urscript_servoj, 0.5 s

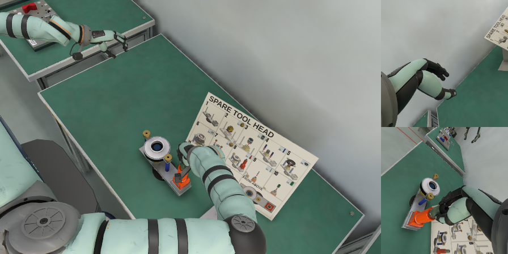R joints 75 58 -101 103 101 -24 -13, 425 -138 214, 0 -1 -100, 35 94 -1, 20, tips 12 23 104, 20 55 105, 5 56 105. L joints 16 72 -29 119 38 -38 63, 478 288 322, 40 -20 -89, -88 19 -44, 34, tips 13 -16 105, 20 -62 106, 5 -62 105. Torso joints 433. Base. Camera 88 -429 1080, 42 36 -83, 75 -65 10
servoj([1.3030, 1.0192, -1.7713, 1.7904, 1.7620, -0.4177, -0.2276]) # right
rq_move(193) # right
set_thumb([0.012, 0.023, 0.104]) # right
set_index([0.020, 0.055, 0.105]) # right
set_middle([0.005, 0.056, 0.105]) # right
servoj([0.2788, 1.2604, -0.5072, 2.0761, 0.6611, -0.6585, 1.1052]) # left
rq_move(147) # left
set_thumb([0.013, -0.016, 0.105]) # left
set_index([0.020, -0.062, 0.106]) # left
set_middle([0.005, -0.062, 0.105]) # left
set_torso([0.433])
set_base([0.000, 0.000, 0.0000])

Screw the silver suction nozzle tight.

servoj([1.0170, 1.0208, -1.4342, 2.0176, 0.8628, -0.9748, 1.3073]) # right
rq_move(240) # right
set_thumb([0.014, 0.034, 0.101]) # right
set_index([0.019, 0.049, 0.104]) # right
set_middle([0.005, 0.051, 0.103]) # right
servoj([0.2810, 1.2691, -0.5039, 2.0812, 0.6696, -0.6600, 1.1081]) # left
rq_move(149) # left
set_torso([0.429])
set_base([0.000, 0.000, -0.0001])
